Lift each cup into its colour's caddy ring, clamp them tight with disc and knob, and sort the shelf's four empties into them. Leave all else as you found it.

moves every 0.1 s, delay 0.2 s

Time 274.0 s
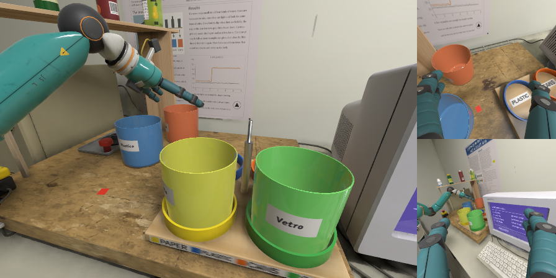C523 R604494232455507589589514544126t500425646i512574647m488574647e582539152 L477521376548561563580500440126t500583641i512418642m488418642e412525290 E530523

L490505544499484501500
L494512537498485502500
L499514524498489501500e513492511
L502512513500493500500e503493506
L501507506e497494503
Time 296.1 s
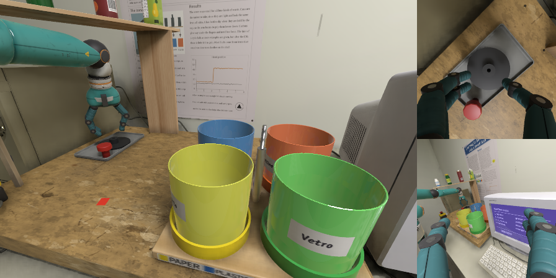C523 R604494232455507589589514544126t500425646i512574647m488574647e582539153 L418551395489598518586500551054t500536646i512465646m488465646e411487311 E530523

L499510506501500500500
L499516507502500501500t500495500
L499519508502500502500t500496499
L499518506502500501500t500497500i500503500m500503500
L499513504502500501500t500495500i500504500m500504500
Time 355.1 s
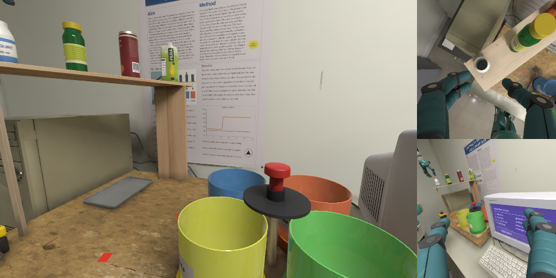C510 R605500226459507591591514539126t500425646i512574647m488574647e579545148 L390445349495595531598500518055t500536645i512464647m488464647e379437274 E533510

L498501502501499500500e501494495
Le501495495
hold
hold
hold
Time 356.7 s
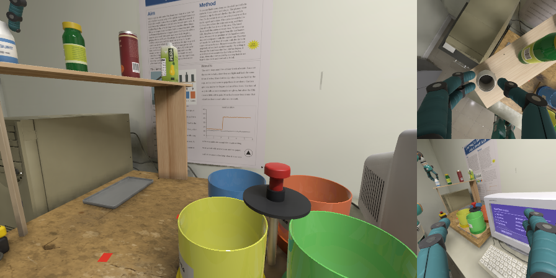C510 R605500226459507591591514539126t500425646i512574647m488574647e579545148 L388455355493594533598500520036t500527645i512473646m488474647e379433270 E533510

Lt500495500i500505500m500505500
Lt500495500i500505500m500505500
Lt500495500i500505500m500505500
Lt500501500i500505500m500500499
Li500502500m500500499
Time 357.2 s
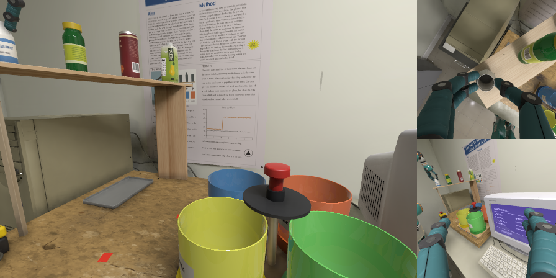C510 R605500226459507591591514539126t500425646i512574647m488574647e579545148 L388455355493594533598500520024t500521646i512481647m488479647e379433270 E533510

Lt500495498m500504499
Lt500490497i500503499m500507499
Lm500506499
L500499500i500504498m500506498
L500494501500501500500t500493498
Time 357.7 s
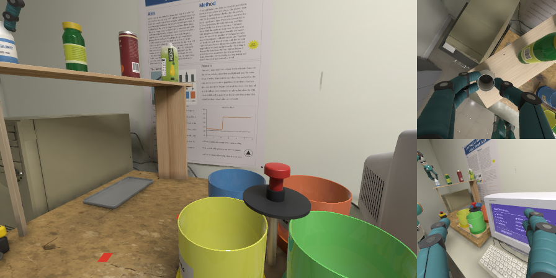C510 R605500226459507591591514539126t500425646i512574647m488574647e579545148 L388455355493594533598500521022t500520645i512482647m488480647e379433270 E533510

L501488500500502500500m500507498
L505488497500503500500
L510491493500505500500
L521493487500507500500i500505499
L532495481500509500500
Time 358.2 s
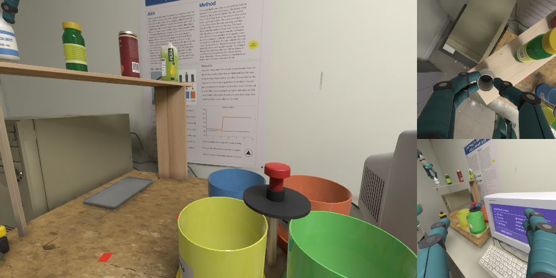C510 R605500226459507591591514539126t500425646i512574647m488574647e579545148 L390450354495594533599500516021t500519645i512482646m488480647e380433271 E533510

L540498477500511500500m500507498
L544501476500512500500t500492498m500508498
L546508480500511499500t500491497i500506498
L547515485499511499500
L547522492499510499500m500508497
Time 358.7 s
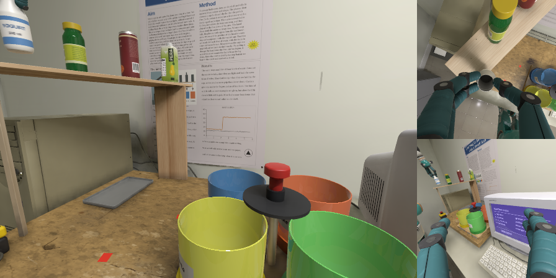C510 R605500226459507591591514539126t500425646i512574647m488574647e579545148 L412450342501594534600500496021t500519646i512482646m488481647e378431266 E533510

L546527498500509499500
L544530502500509499500
L542532504500508500500
L538532506500507500500e505530539
L535532508500506499500e508548549
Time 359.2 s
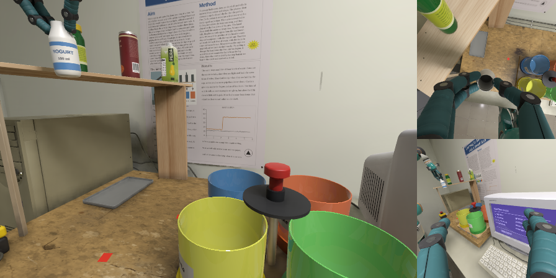C510 R605500226459507591591514539126t500425646i512574647m488574647e579545148 L437465341506594533598501479021t500519645i512482646m488481647e380437276 E533510

L535532509500506499500e516554552
L538534509500506500500e523547546
L541532508500506500500e527536537
L543532507500506500500e528530531
L544530507500506500500e529522526
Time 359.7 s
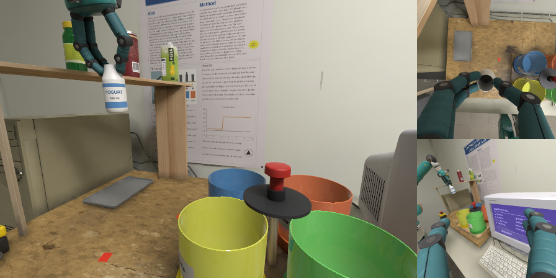C510 R605500226459507591591514539126t500425646i512574647m488574647e579545148 L457483345511594532595500468021t500519645i512482646m488481646e389461300 E533510

L544527506500505499500e530516522
L546525504500505499500e533517521
L548523503500504500500
L550517501501504500500
L552513500501503500500e542506516
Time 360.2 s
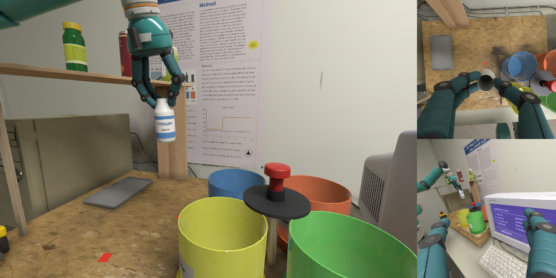C510 R605500226459507591591514539126t500425646i512574647m488574647e579545148 L482498348513594530591500459021t500519645i512482646m488481646e408472314 E533510

L552511498500503499500e542500513
L551511497500504499500
L547514497501505500500
L541517498501505500500
L528518498500505499500
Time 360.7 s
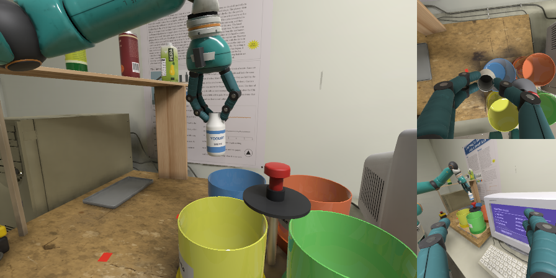C510 R605500226459507591591514539126t500425646i512574647m488574647e579545148 L510504347515594530588500453021t500519645i512482646m488481646e432475320 E533510

L514516499500505499500
L505511499500504499500
L502505500
hold
hold
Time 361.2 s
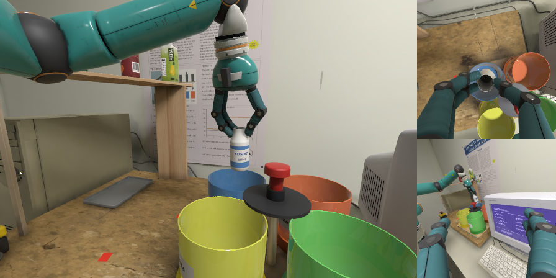C510 R605500226459507591591514539126t500425646i512574647m488574647e579545148 L519511346518594528585500447021t500519645i512482646m488481646e437479321 E533510

hold
L499509500
L499519500
L500529500
L500536500
L500540499
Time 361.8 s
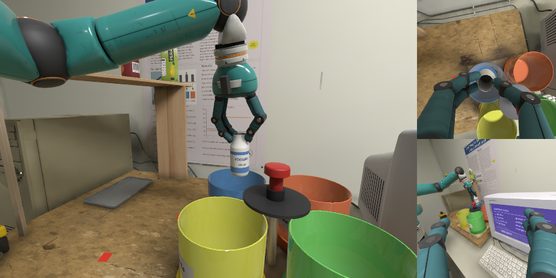C510 R605500226459507591591514539126t500425646i512574647m488574647e579545148 L519517346518594528585500447021t500519645i512482646m488481646e436483320 E533510

L500539499
L500532500
L500524500
L500518500
L499515500
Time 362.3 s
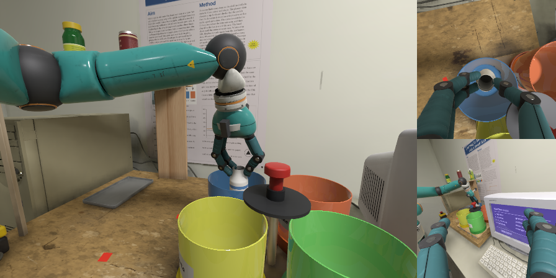C510 R605500226459507591591514539126t500425646i512574647m488574647e579545148 L519536346518594528585500447021t500519645i512482646m488481646e435491319 E533510

L500513500
L500512500t500494498i500504499m500507498
L500508500t500498499i500501499m500502499
L500504500t500501500i500499500m500499500
Lt500502500i500498500m500498500
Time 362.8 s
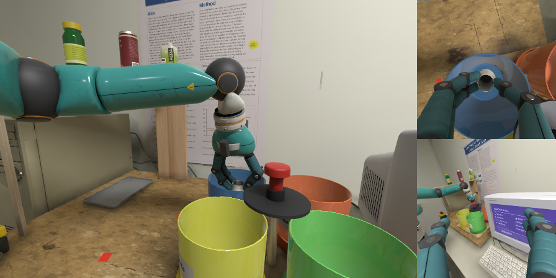C510 R605500226459507591591514539126t500425646i512574647m488574647e579545148 L519544346518594528585500447021t500520645i512482646m488481647e434495318 E533510

Lt500503500i500497500m500497500
Lt500504500i500496500m500496500
Lt500506500i500494500m500494500
Lm500496500
hold
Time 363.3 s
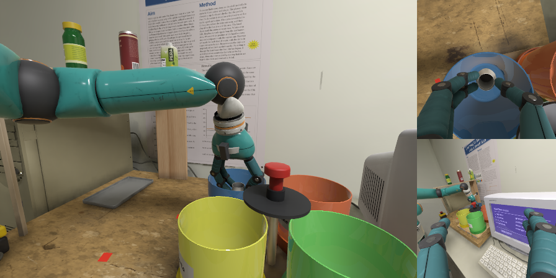C510 R605500226459507591591514539126t500425646i512574647m488574647e579545148 L519545346518594528585500447030t500524646i512478646m488476647e434495318 E533510

Li500498500
hold
L500498500
L500492500
L500483500
L500473500501499500500
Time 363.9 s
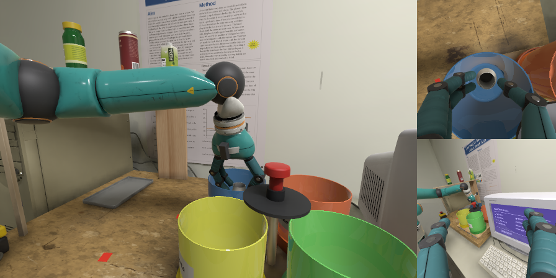C510 R605500226459507591591514539126t500425646i512574647m488574647e579545148 L519544346518594528585500447037t500528646i512474646m488473647e434494318 E533510

L499465500501498500500t500504500i500496500m500496500
L492462502501497500500t500512500i500487500m500487500
L484463503501496499500t500515500i500485500m500485500
L475463506502495499500
L469463507502494499500
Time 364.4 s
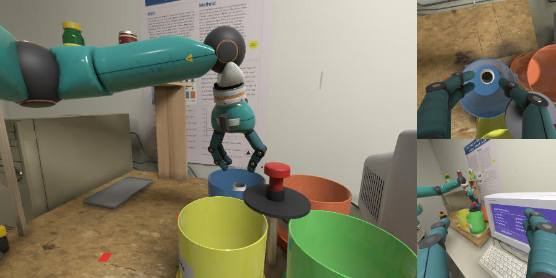C510 R605500226459507591591514539126t500425646i512574647m488574647e579545148 L516527347518593531586500450052t500535646i512466647m488466647e432485320 E533510

L465464508502493499500
L463465508502494499500
L462466507502494499500
L462466507503493499500
L462466507503493499500
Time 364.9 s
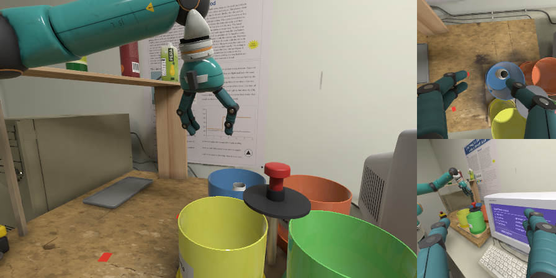C510 R605500226459507591591514539126t500425646i512574647m488574647e579545148 L498507351517592537591500460068t500543646i512458646m488458647e416474317 E533510

L463465505503493499500
L463465504504492499500
L463465504504492499500
L463465504504492500500
L463465503504492500500
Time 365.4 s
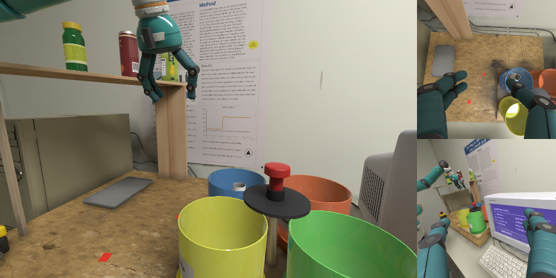C510 R605500226459507591591514539126t500425646i512574647m488574647e579545148 L477488354513588545596499473068t500543646i512458646m488458647e401463309 E533510

L463465503505492499500
L462466503505492499500
L461466504504492500500
L462466505504493500500
L462467506504494500500
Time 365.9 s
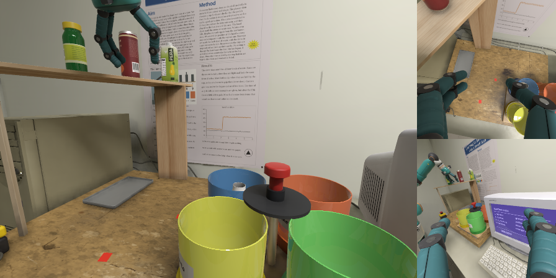C510 R605500226459507591591514539126t500425646i512574647m488574647e579545148 L457469356507584554599500487068t500543646i512458646m488458647e390454299 E533510

L461468507504495500500
L460468508504495500500
L460469509503495500500
L460470510503496501500
L460472511504496501500
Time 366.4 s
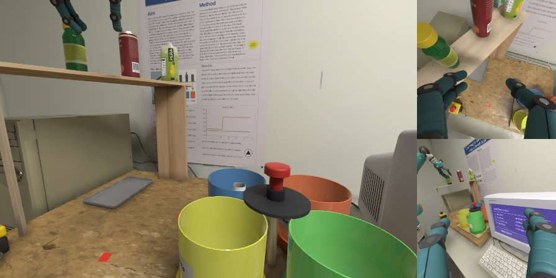C510 R605500226459507591591514539126t500425646i512574647m488574647e579545148 L435451360502580560600499498068t500543646i512458646m488458647e384447290 E533510

L462476513504495500500
L467483514504494500500
L478494513504494501500
L488501511504494501500
L495503506
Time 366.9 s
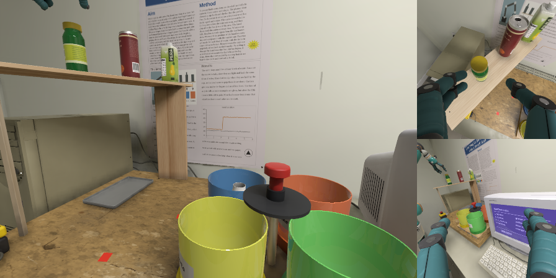C510 R605500226459507591591514539126t500425646i512574647m488574647e579545148 L415438367496576565600499507068t500543646i512458646m488458647e383446288 E533510

L498501502
hold
hold
hold
L500505504t500495500i500505500m500505500
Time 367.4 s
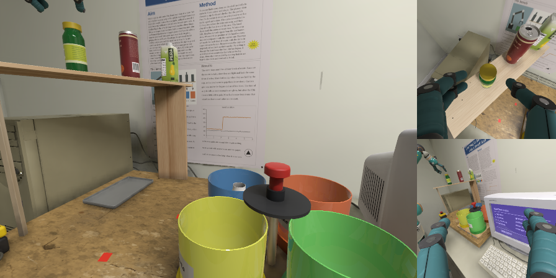C510 R605500226459507591591514539126t500425646i512574647m488574647e579545148 L413439369493574567599500511068t500543646i512458646m488458647e382446287 E533510

L500511509
L499517513t500495500i500505500m500505500
L499519516i500502500m500502500
L499517514t500493499i500505500m500505500
L499513510t500495500i500505500m500505500
L499506505t500495500i500505500m500505500
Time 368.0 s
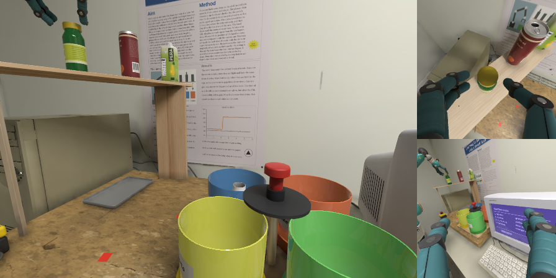C510 R605500226459507591591514539126t500425646i512574647m488574647e579545148 L412446375493574567599500511058t500538646i512463646m488463647e381446286 E533510

L500502502t500495500i500505500m500505500
Lt500495500i500505500m500505500
Lt500495500i500505500m500505500
Lt500495500i500505500m500505500
Lt500495500i500505500m500505500
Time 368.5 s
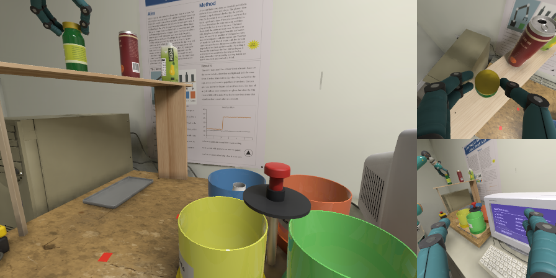C510 R605500226459507591591514539126t500425646i512574647m488574647e579545148 L412449377493574567599500511042t500529645i512471647m488470647e381446286 E533510

Lt500495500i500505500m500505500
Lt500498499i500501499m500502499
Lt500493498i500505499m500505499
Lt500488496i500508497m500509497
Lt500486495i500510497m500510497
Lm500511497
L500499500t500487496i500510498
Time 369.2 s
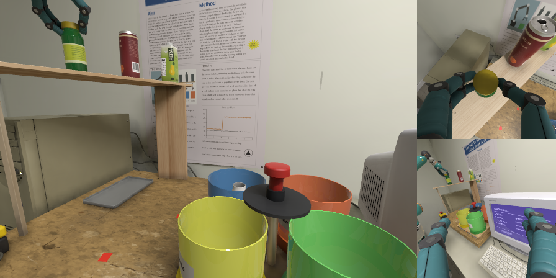C510 R605500226459507591591514539126t500425646i512574647m488574647e579545148 L412449377493574567599500511033t500525645i512475646m488475647e381446286 E533510

L500493500501501500500
L501488499501502500500
L504488497500503500500
L510490494500505500500
L520494488500506500500
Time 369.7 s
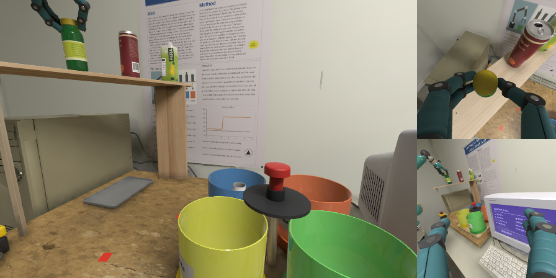C510 R605500226459507591591514539126t500425646i512574647m488574647e579545148 L412446377494574567600500509033t500525645i512475646m488475646e382447288 E533510

L530497482500507500500
L538499478500508500500
L543500476500509500500
L545502475499510500500
L544504475499509500500
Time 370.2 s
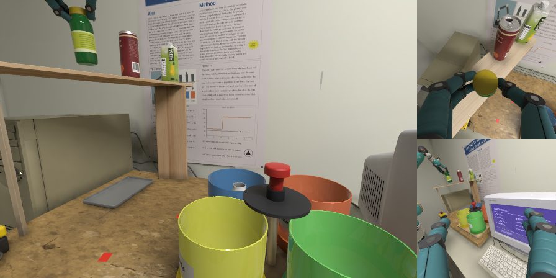C510 R605500226459507591591514539126t500425646i512574647m488574647e579545148 L428443368503573568600500496033t500525645i512475646m488475646e383447289 E533510

L544507475500509500500
L544510475500509500500e509503511
L544511475500509499500
L543512476499509499500
L543516477499509500500
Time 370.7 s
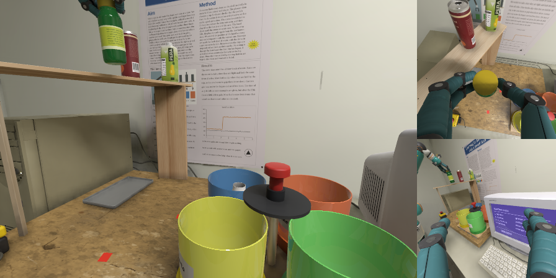C510 R605500226459507591591514539126t500425646i512574647m488574647e579545148 L452447354514573566598501479033t500525645i512475646m488475646e389450296 E533510

L543517477500509500500
L542518476500508500500
L542518476500508500500
L542519477499509500500
L541520478499509499500e524501513
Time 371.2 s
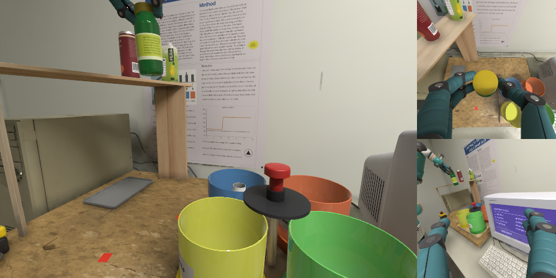C510 R605500226459507591591514539126t500425646i512574647m488574647e579545148 L476456341524574563593501464033t500525645i512475646m488475646e400454307 E533510

L540520477500508499500e522499511
L540521476500508500500
L540521476500508500500
L540522476500508500500
L539522475500508499500
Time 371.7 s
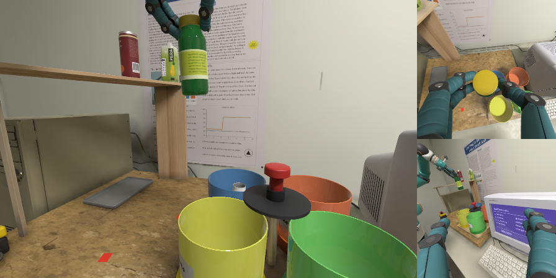C510 R605500226459507591591514539126t500425646i512574647m488574647e579545148 L498468328534574559587501450033t500525645i512475646m488475646e416457315 E533510

L538523474499508499500
L537523474499508500500
L537524474500508500500
L536525474500508500500
L535526473500507500500
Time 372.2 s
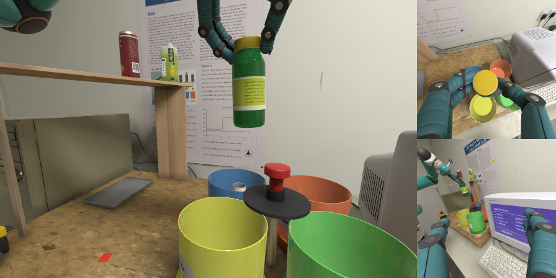C510 R605500226459507591591514539126t500425646i512574647m488574647e579545148 L520480314542574553578500438033t500525645i512475646m488475646e437463320 E533510

L534528474500508500500
L532529475500509499500
L527530478500510499500
L522529483500510500500
L513524490500508500500
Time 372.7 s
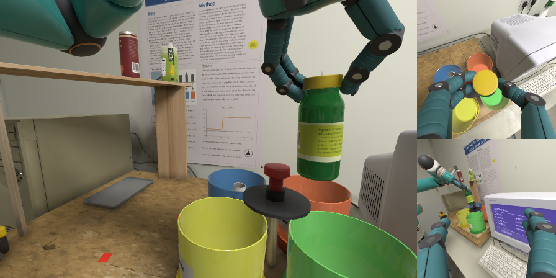C510 R605500226459507591591514539126t500425646i512574647m488574647e578545148 L539496300550574546568500426033t500525645i512475646m488475646e455472320 E533510

L506517495500506499500
L502508498500504500500
L500502500
L500500500
hold
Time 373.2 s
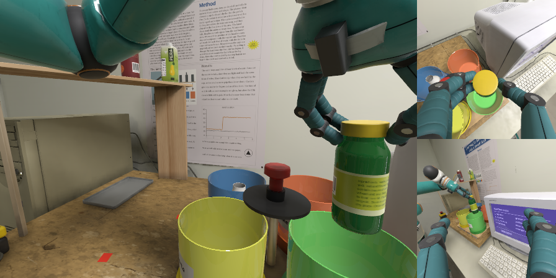C510 R605500226459507591591514539126t500425646i512574647m488574647e579545148 L544505296554574540559501419033t500525645i512475646m488475646e456477319 E533510

hold
hold
L499508500
L499518500
L500530499
L500536499
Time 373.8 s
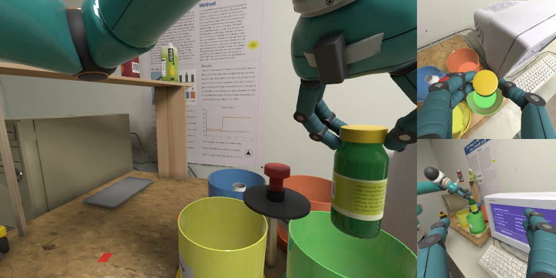C510 R605500226459507591591514539126t500425646i512574647m488574647e578545148 L544509296554574540559501419033t500525645i512475646m488475646e455480319 E533510

L500540500
L500539500
L499533500
L499524499
L500518499
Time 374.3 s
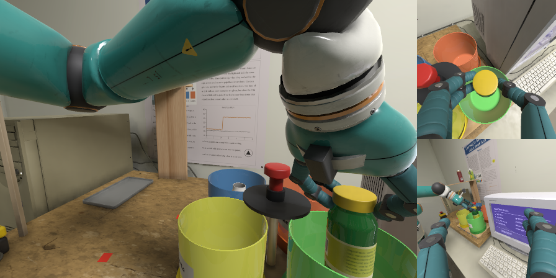C510 R605500226459507591591514539126t500425646i512574647m488574647e579545148 L544529296554574540559501419033t500525645i512475647m488475646e453492318 E533510

L500514499
L499513500
L500511501t500491498i500508498m500508498
L500508500t500497499i500503499m500503499
L500504500t500501500i500499500m500499500
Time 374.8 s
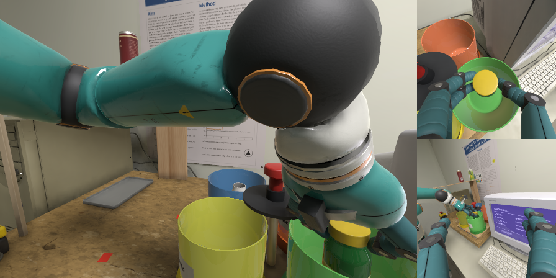C510 R605500226459507591591514539126t500425646i512574647m488574647e579545148 L544538296554574540559501419033t500525645i512475647m488475646e452497317 E533510

L500501500t500502500i500498500m500498500
Lt500503500i500497500m500496500
Lt500504500i500496500m500495500
Lt500506500i500494500m500494500
Lt500505500
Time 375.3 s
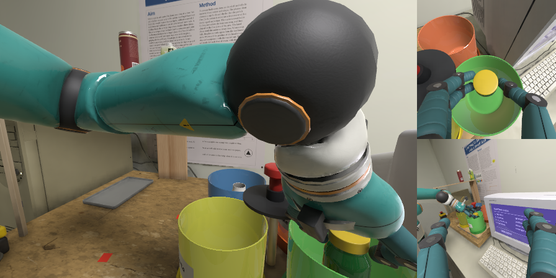C510 R605500226459507591591514539126t500425646i512574647m488574647e579545148 L544539296554574540559501419041t500529645i512471647m488471647e452498317 E533510

hold
Lt500502500
hold
L500499500
L500491500
L500482500500499499500
L499475501500498499500
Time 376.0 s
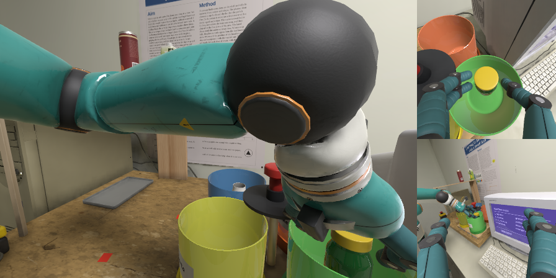C510 R605500226459507591591514539126t500425646i512574647m488574647e578545148 L544538296554574540559501419050t500534645i512467647m488467647e452497317 E533510

L497470503500496500500t500504500i500496500m500495500
L492464508499493501500t500513500i500487500m500487500
L486460514499491501500t500517500i500483500m500483500
L481457519499491501500
L479456521499490501500
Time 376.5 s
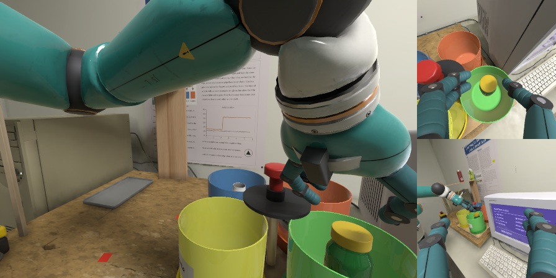C510 R605500226459507591591514539126t500425646i512574647m488574647e578545148 L541522298551574544565500424066t500542645i512460647m488459647e453487319 E533510

L478456522500490501500
L477457523500490501500
L475459525499490501500e478468501
L474462526499491501500e471462498
L472464528500491500500e468466496
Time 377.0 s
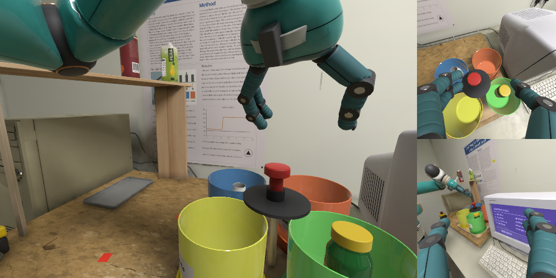C510 R605500226459507591591514539126t500425646i512574647m488574647e578545148 L529498310541575551578500437085t500552645i512450647m488450647e443471321 E533510

L470466529501491500500
L468471531500491500500
L467472532501491500500
L466475533501491500500
L465477534502491500500
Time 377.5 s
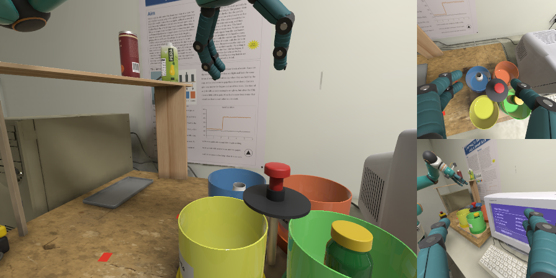C510 R605500226459507591591514539126t500425646i512574647m488574647e579545148 L512479327532575557587499451085t500552645i512450647m488450647e425458318 E533510

L465479534502492499500
L464480535502492499500
L463480535502492500500
L464480534502492500500
L464480533502492500500
